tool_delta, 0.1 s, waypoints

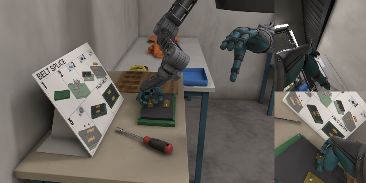R 43 458 926, 2 100 8, -100 1 9, 10, tips 17 29 106, 19 64 108, 7 44 67, -10 41 60. L 224 179 588, -54 57 -61, 38 82 42, 96, tips 15 12 123, 21 -106 124, 4 -106 125, -13 -107 122. Base. Camera 479, -1 39 92, 100 2 0

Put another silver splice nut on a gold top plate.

R499499500500500500501t500500500i499500500m499500504r500500504 L500501501t500500500i500500500m500500500 B500500500
